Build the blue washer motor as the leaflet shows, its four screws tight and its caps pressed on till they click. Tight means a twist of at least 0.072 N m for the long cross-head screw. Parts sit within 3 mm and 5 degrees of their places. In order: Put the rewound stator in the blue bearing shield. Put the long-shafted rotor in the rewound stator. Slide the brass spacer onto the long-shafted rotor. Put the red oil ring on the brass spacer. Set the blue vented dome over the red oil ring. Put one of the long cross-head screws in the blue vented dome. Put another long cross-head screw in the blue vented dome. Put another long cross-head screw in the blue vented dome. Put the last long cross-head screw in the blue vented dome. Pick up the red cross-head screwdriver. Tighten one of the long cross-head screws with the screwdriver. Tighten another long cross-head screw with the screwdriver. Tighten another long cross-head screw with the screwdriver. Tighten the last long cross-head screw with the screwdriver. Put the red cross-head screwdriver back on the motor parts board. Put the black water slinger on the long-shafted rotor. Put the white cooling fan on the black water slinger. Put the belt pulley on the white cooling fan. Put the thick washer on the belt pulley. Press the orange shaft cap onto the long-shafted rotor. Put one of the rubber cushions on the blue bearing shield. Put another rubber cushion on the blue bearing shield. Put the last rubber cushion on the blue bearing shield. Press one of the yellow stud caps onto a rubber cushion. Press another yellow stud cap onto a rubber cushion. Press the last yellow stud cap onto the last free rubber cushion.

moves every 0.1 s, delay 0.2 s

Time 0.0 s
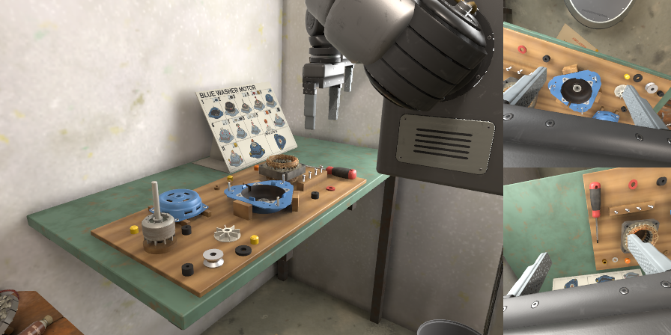C518 R567538547500600500443500418110e626446546 L537542457500600500443500418110e494447419

hold
R500497500 L500497500
R500490500e500491500 L500490500e500491500
R500482500e500482500 L500482500e500482500
R500477499e499477500 L500477499e500477500
R500479499e499478501 L500479499e500479501
R500485499e499484501 L500485499e500484501
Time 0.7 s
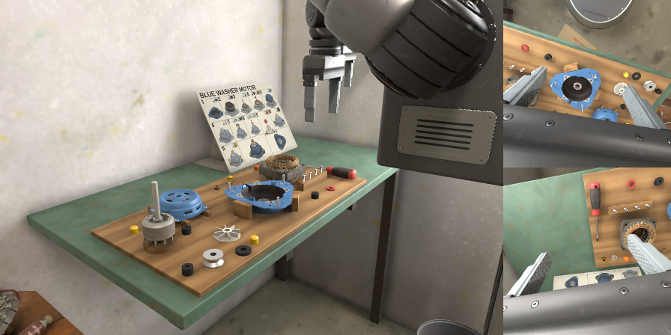C518 R567530547500600500443500418110e626440546 L537535457500600500443500418110e494441419

R500494500 L500494500
hold
hold
hold
hold
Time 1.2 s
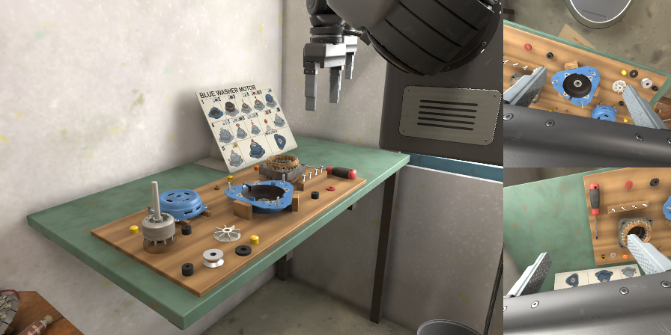C518 R567528547500600500443500418110e626436547 L537533457500600500443500418110e494437419

B500500499
B500500494
B500500486
B500500477
B500500468
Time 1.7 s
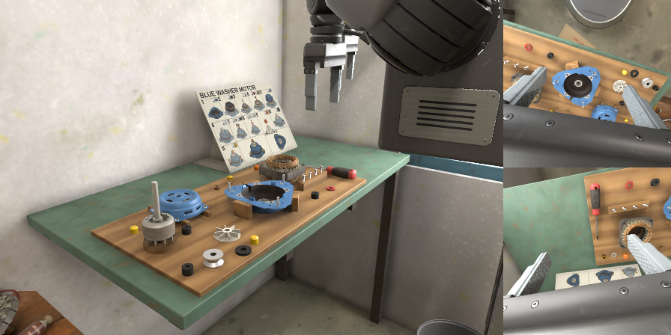C518 R570528548500600500441500419110e628436546 L538532459500600500441500419110e494437421

R502499500 B500500459
B500500452
L501500500 B500500445
R501500500 B500500438
B500500433
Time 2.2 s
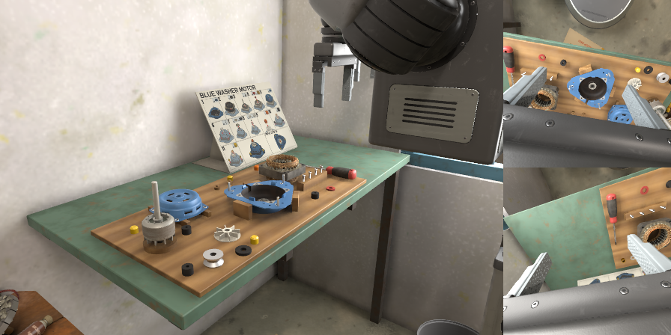C518 R592528551500600500429500429110e650436539 L547532467500600500429500429110e498437438

B500500428
L501499500 B500500425
B500500421
B500500419
R501500499 B500500418
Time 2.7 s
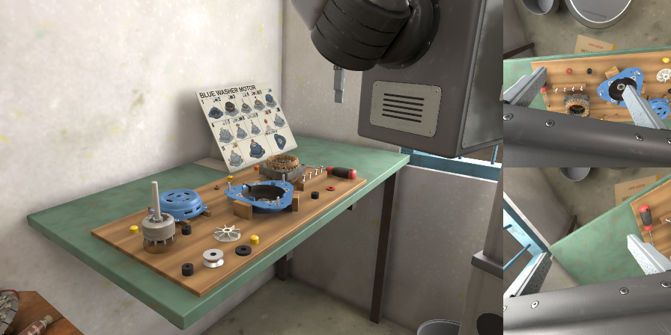C518 R636528546500600500411500454110e684436520 L568532480500600500411500454110e510437464

B500500417
B500500418
B500500420
B500500423
R499499500 B500500426
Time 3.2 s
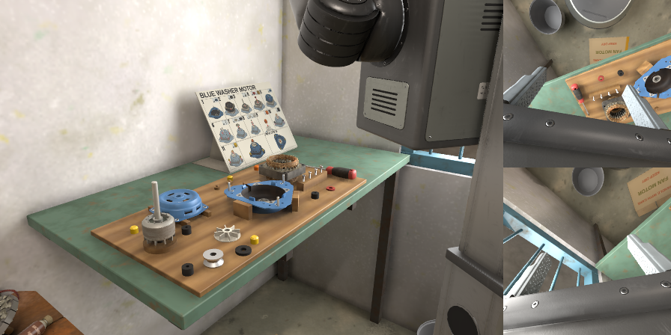C518 R673528530500600500402500480110e715436489 L589532486500600500402500480110e532437488

B500500431
B500500437
B500500444
B500500451
R498500500 B500500457
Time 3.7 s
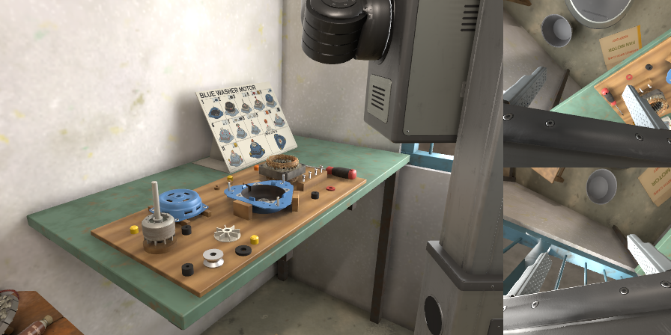C518 R703528506500600500400500507110e731436457 L610532485500600500400500507110e554437502

R498500501 B500500466
B500500474
B500500482
R498499501 L498500501 B500500491
B494500498
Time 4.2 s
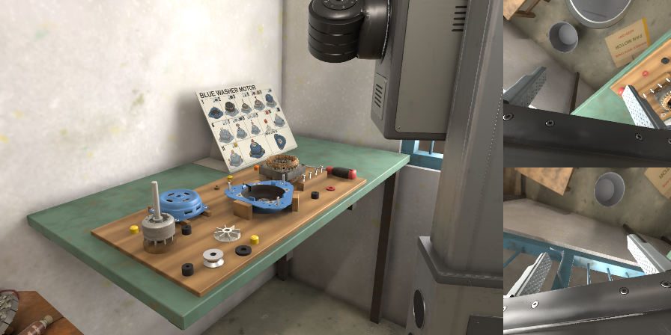C518 R712528495500600500401500517110e736436441 L618532484500600500401500517110e566437507

B480500501
B465500501
R499497493 B455500501
B453500501
B458500500
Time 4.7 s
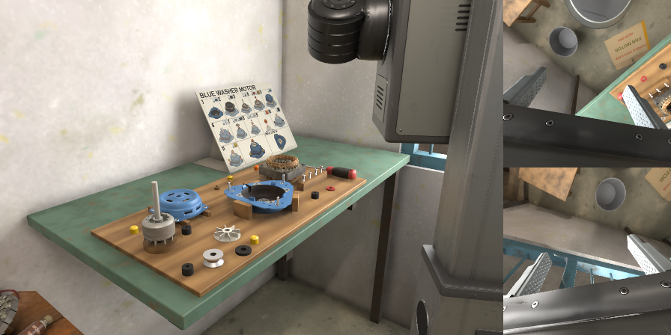C518 R710528479500600500402500517110e734435428 L615532468500600500402500517110e563437494

B471500500
B487500501
B497500504
B501500510
B501500518
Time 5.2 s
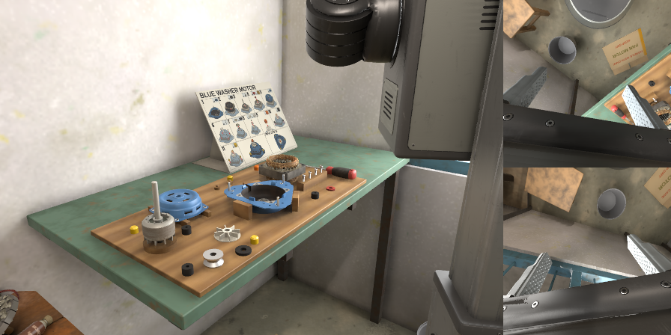C518 R707528469500600500401500517110e732435416 L613532458500600500401500517110e561437481

B500500525
R498498498 B500500532
B500500539
R499501503 L499501502 B500500545
B500500552
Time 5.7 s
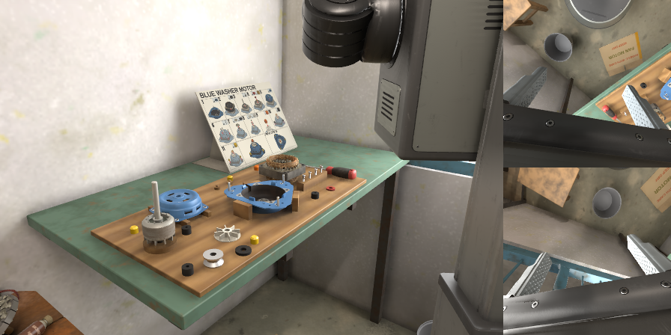C518 R698527480500600500400500507110e727435430 L605532459500600500400500507110e551437478

B500500558
B500500562
B500500567
R499499500 B500500571
B500500576
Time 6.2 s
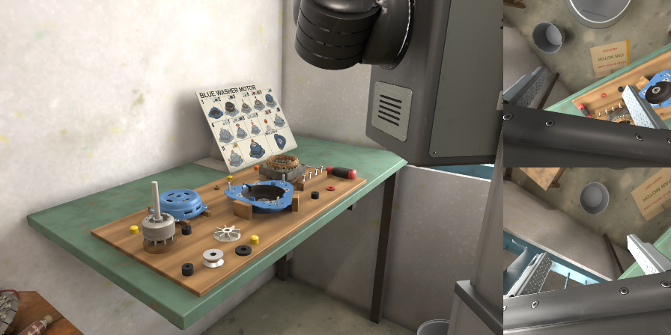C518 R670528503500600500402500482110e713435458 L586532460500600500402500482110e531437466

L499500500 B500500578
B500500581
B500500582
B500500584
B500500585
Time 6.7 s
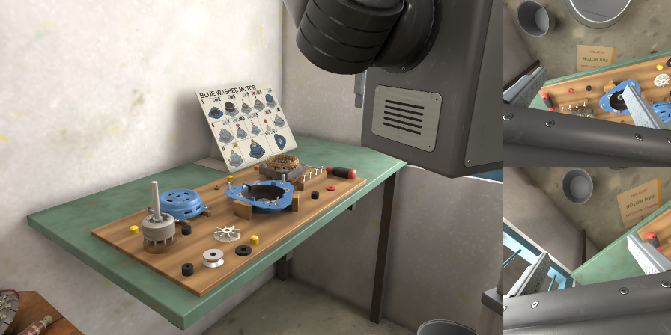C518 R630528521500600500411500454110e685435490 L562532454500600500411500454110e509437443

B500500585
B500500584
R499500499 B500500582
B500500580
B500500578
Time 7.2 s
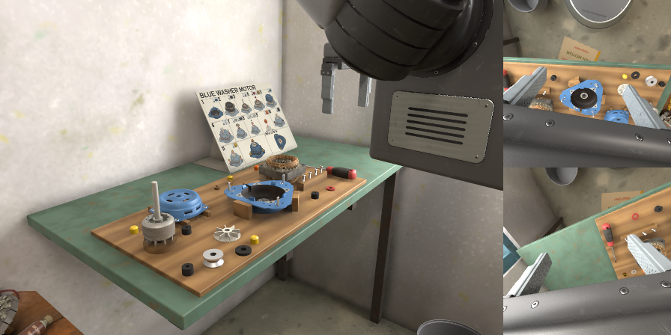C518 R589528525500600500428500431110e647435513 L543532442500600500428500431110e493437414

B500500574
B500500571
B500500566
R501499500 B500500561
B500500555
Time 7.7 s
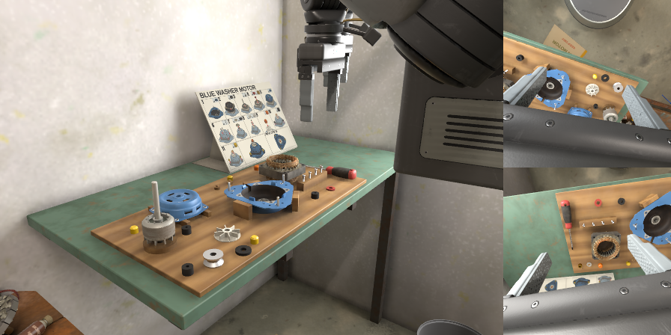C518 R550528518500600500450500413110e609435522 L528532426500600500450500413110e488437385

B500500550
R501500500 B500500544
B500500538
R501500501 B500500531
L501500501 B500500523
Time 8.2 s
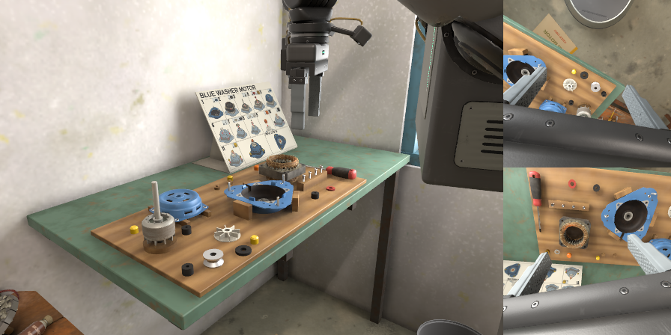C518 R526528508500600500466500406110e583435523 L521532413500600500466500406110e490437366

B500500516
R502500501 B500500509
hold
R501500500
hold
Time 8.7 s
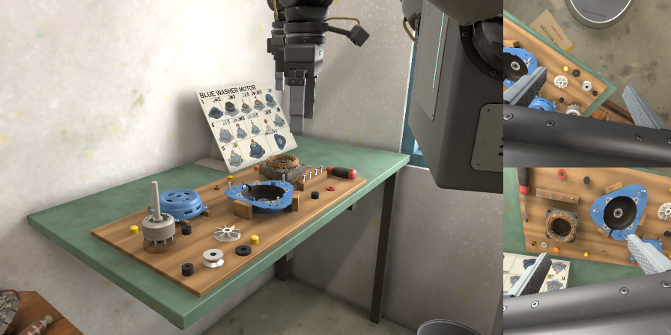C518 R520528505500600500471500404110e576435522 L520532410500600500472500404110e491437361

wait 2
R500500500
R502499502
R504498505
R505497507500499501500
R507497510e512498502
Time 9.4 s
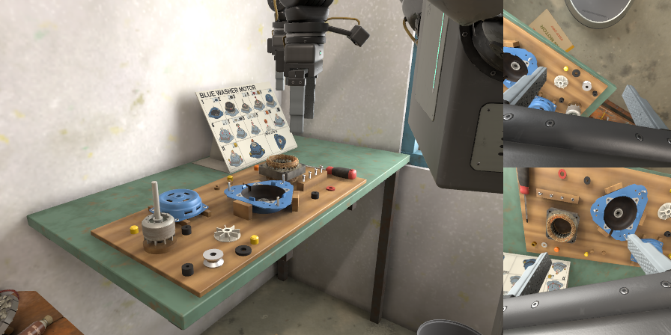C518 R521527506500600500471500404110e577436523 L520532410500600500471500404110e491437361

R510496512500498501500e516498501
R511495514500498501500e519499502
R513496515500498502500e521500503
R515496517500498502500e523500504
R517497517499497502500e526502504
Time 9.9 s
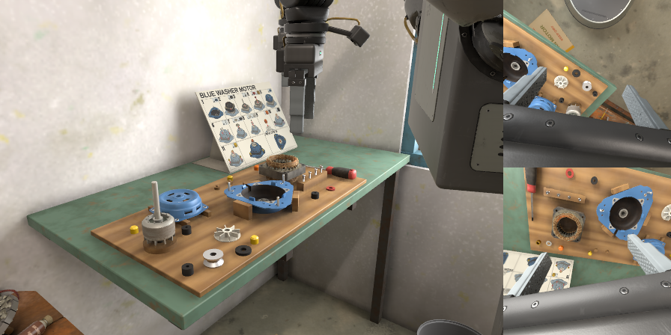C518 R525526511498600500474499403110e586435524 L520532410500600500471500404110e491437361

R519497518498496502500e528505504
R521499517498495502500e530507505
R522500517498495503500e532509505
R523503515497494503500e533511505
R524505513496493504500e533514505
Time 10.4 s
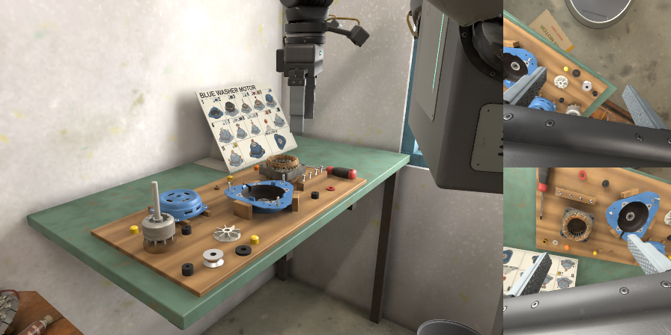C518 R535525521493600496482495402110e601438527 L520532410500600500471500404110e491437361

R523508510495492504500e533517506
R522511507495491505500e531521506
R520514504495489505500
R518516501494488506500
R515518497493486506500
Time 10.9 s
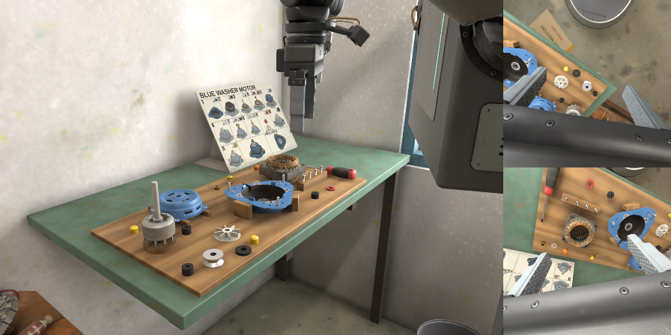C518 R547529526486598486498485401110e618448530 L520532410500600500471500404110e491437361

R512520493493485507500e521532508
R508522489493483508500e517534508
R504523485493481510500e513538508
R500522482493479510500e508538509
R496521479493478511500e502538509
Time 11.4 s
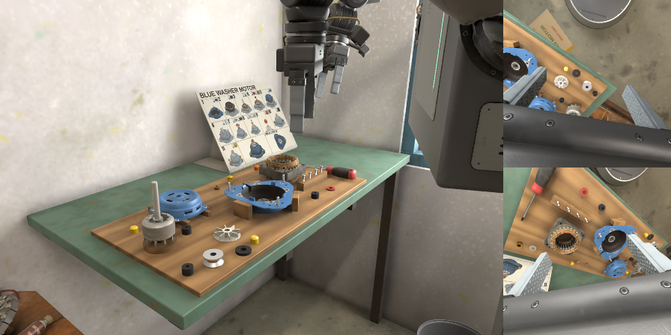C518 R552540522479593469528475407110e628465534 L520532410500600500471500404110e491437361

R493520476494477511500e495536509
R490519474495475512500e492537510
R488516472495474513500e487533509
R486514471496473514500e482529508
R486512471497473513500e478524509
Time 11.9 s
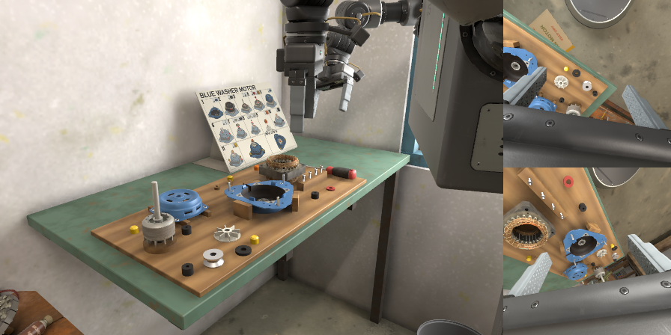C518 R549549511478585452565475428110e626483538 L520532410500600500471500404110e491437361

R485509472498472514500e473520508
R485507474499471514500
R485505477500471515500
R485505481503471515500e470509506
R483504486505470517500e468499505 Le500500500
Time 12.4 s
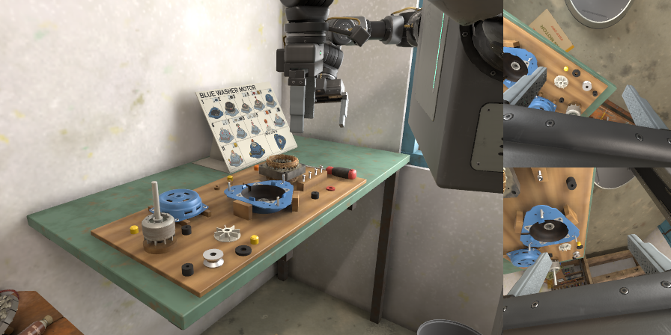C518 R541554496487577438597496474110e612494542 L520532410500600500471500404110e491437361

R482502492507470518500e468492505
R482502496509469517500e467488502
R483502499510469516500e467486502
R484500503511471515500e470484499
R486498506511472514500e475481500
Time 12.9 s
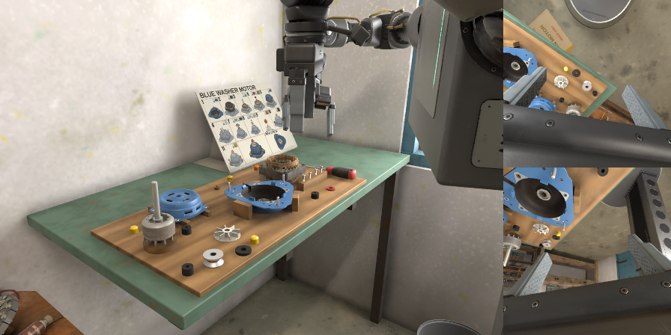C518 R532556492496582443593524528110e596491544 L520533410500600500471500404110e491437361

R488497510511472513500e477478498
R489496513512473512500e478476495
R489495517513473511500e481474495
R490494520514474510500e483474494
R491493522514475509500e487475494
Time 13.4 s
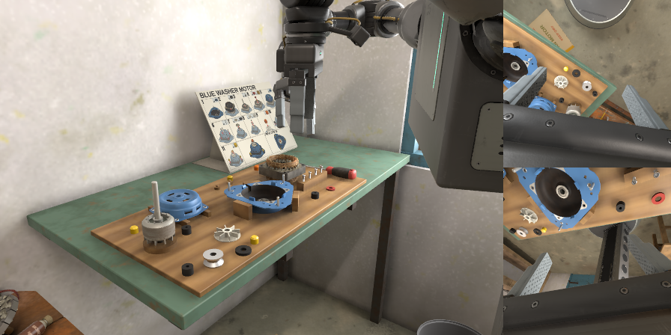C518 R526555498500592460561531573110e584479542 L520532410500600500471500404110e491437361

R493492522513476507500e488475493
R494492523513478505500e490476493
R495491522512481504500e492478493
R496490522511483503500e495481494
R497490520510485503500e497482494
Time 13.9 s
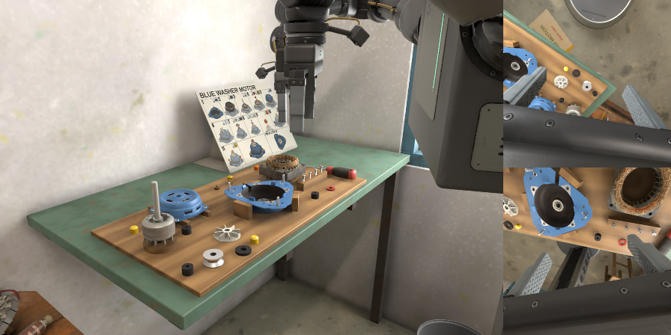C518 R522551509501598482523517596110e579467539 L520532410500600500471500404110e491437361

R498491518509486502500e497483494
R498491515508488501500e497485494
R499492513506491500500e497488495
R499494510505494500500e499492497
R500495507504495500500e499493497
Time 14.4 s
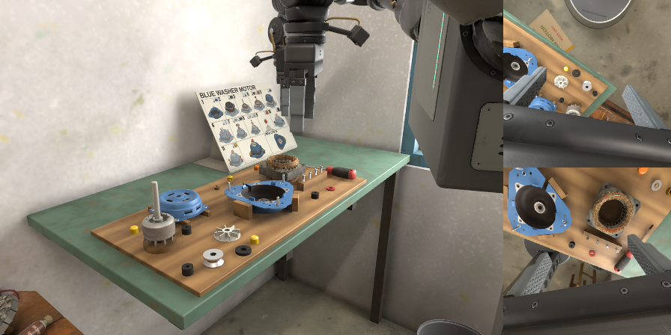C518 R521546518500600496500504600110e577460536 L520532410500600500471500404110e491437361

R500497504
hold
hold
hold
R500509502500500500460 L496502494500489500486
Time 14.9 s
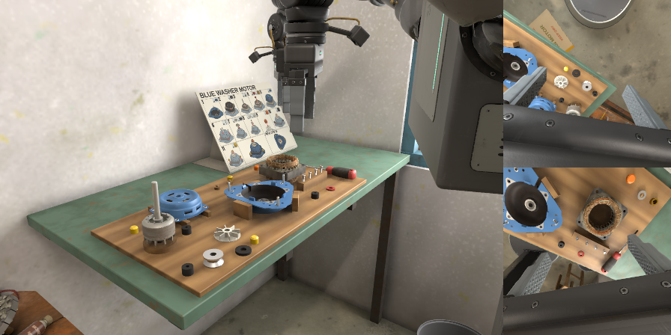C518 R521545520500600500496500600110e577458535 L520532410500600500471500404110e491437361

R500520506500500500460 L492504488500476500500
R501534510500500500460e498526509 L486507481500460500500
R501544513500500500460e498535511 L482510477500450500500
R501550514500500500460e497538510 L480511474500444500500
R501549514500500501464e498538508 L480511474500443500500
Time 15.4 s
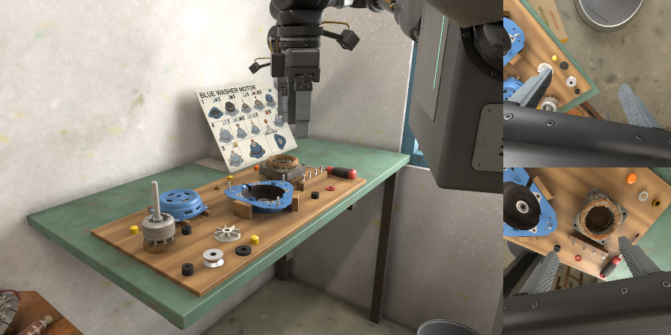C518 R521560525501600500496500600065e576467538 L514536402500600500531500405096e486440354

R501544513e499534506 L481510473500442500500
R501538511e499528504 L481510473500442500500
R501527508e499519502 L481510472500442500500
R500516504e499512501 L480510473500442500500
R500507502 L480510473500442500500
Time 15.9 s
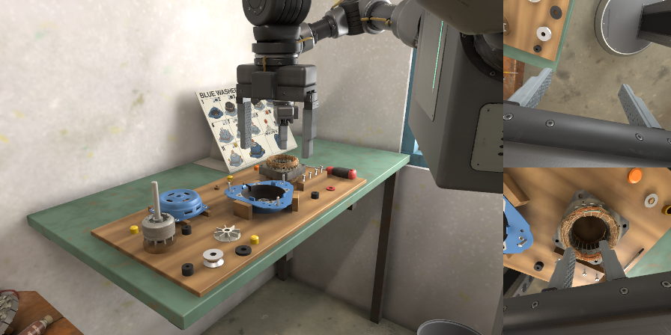C518 R521578530500600500496500600036e575482541 L505540390500600500594500466096e478445340

R500502500 L480510472500443500500e493507470
L481511472499442500500
L481510473500442500500
L481510473500442500500
L480510473500443500500e497510469
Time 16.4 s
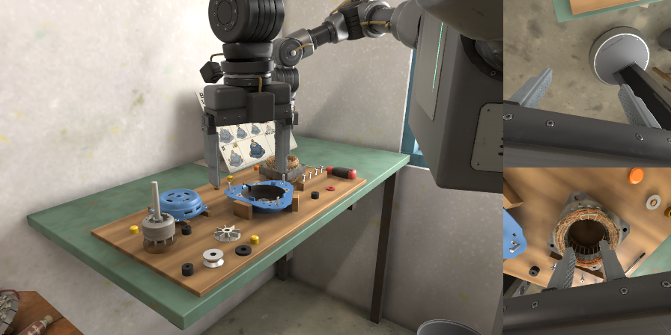C518 R521580531500600500496500600036e575483541 L495546376500600500578500563096e474450324

L480510473499443500500e499507472
R500500500 L481510474499443500500e500508472
L481510474500443501500e500511471
L481510473500443501500e501511470
L480510473500442500500e502511470
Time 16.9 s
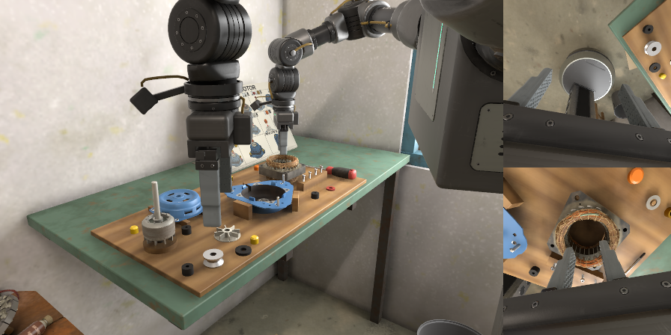C518 R521580531500600500496500600036e575484541 L485551362500600500488500599096e473455308

L480511474500443500500e502512472
L482510475500447500500e504510474
L484508478499453500500e503510477
L489506484499466500500e502508484
L493503491500478500500e502505491
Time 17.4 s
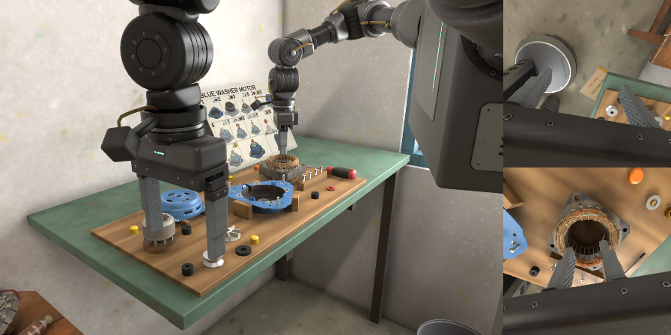C518 R521580530500600500496500600036e575483541 L475556349500600500409500541096e474461294

L497502496500490500500
hold
hold
R500506500 L500500500500500500500
R500514500 L500500499
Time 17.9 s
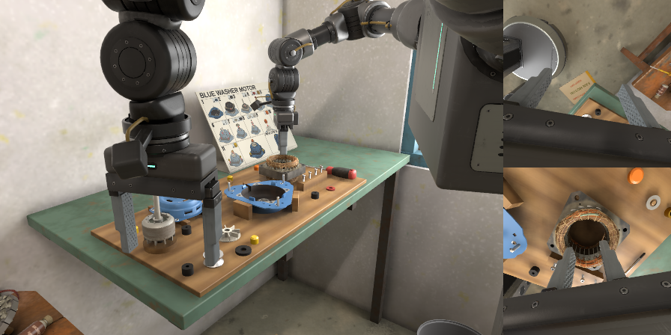C518 R521580531500600500496500600036e575484541 L474557347500600500404500529096e475462292

R500520500e496514500
R500521500e496514500
R501517501e497513499 L500500501
R501512501500500500529e497507499
R501506500
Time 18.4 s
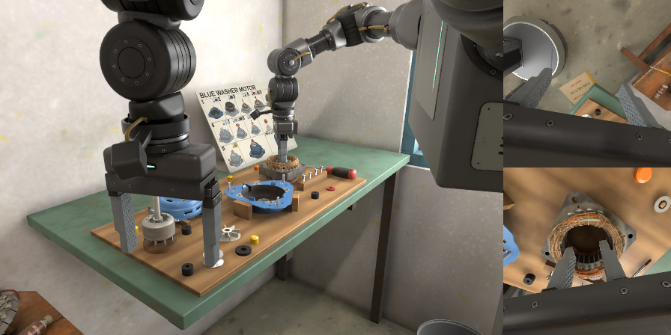C518 R521589531500600500496500600036e573489541 L474557347500600500404500529096e475462292

hold
hold
hold
hold
hold
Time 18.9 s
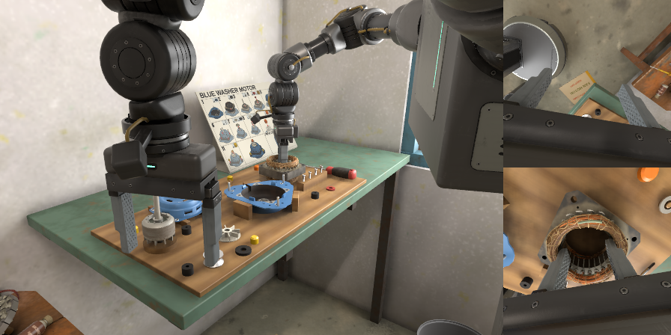C518 R522590530500600500496500600052e573490541 L474557347500600500404500529096e475462292

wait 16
R499499501
hold
hold
hold
L500500499
hold
hold
hold
hold
hold
hold
hold
hold
hold
hold
hold
hold
L500500501
hold
hold
hold
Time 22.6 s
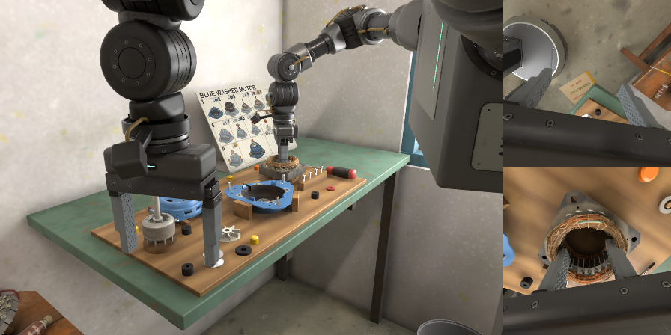C518 R522590531500600500495500600052e573490541 L474557347500600500404500529096e475462292

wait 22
R499488499501502500500
R498477497501506500500
R495471491500514501500
R494473484500522501500
R493476480500526500500
R492478481500527500500 L501500497
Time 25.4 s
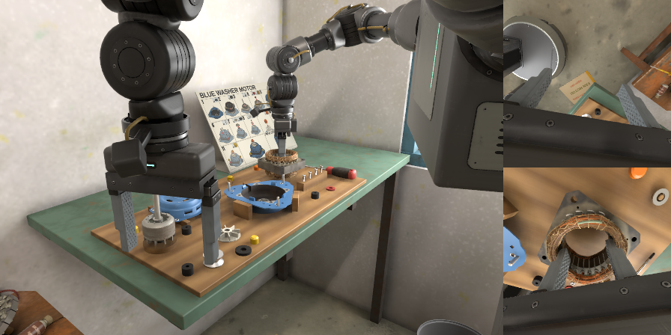C518 R520582527500600500519500598052e573487541 L474557347501600500404500529096e475462292

R492479482500526500500
R493479483500526500500 L500500500
R494479482500526500500e492489497
R494480483501526500500e490488496
R493484482501527501500e489486495
